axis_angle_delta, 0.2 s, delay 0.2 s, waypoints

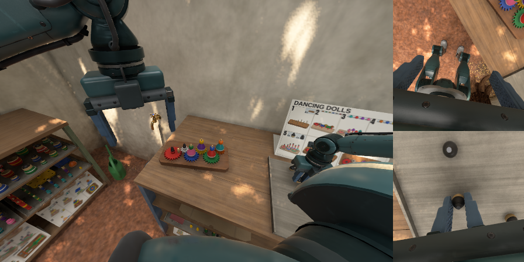R 226 -558 41, 0 0 -100, -56 -83 0, 20. L 352 -14 376, 0 0 -100, 0 -100 0, 110. Base. Camera 109 -33 550, 72 -30 -62, -39 -92 0

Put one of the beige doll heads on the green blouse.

right position: 0.1 0.0 2.7; rotation: 0.01 0.16 0.99 0.4; gripper: 1.3
left position: 0.0 0.0 0.0
base: -0.1 0.0 0.0
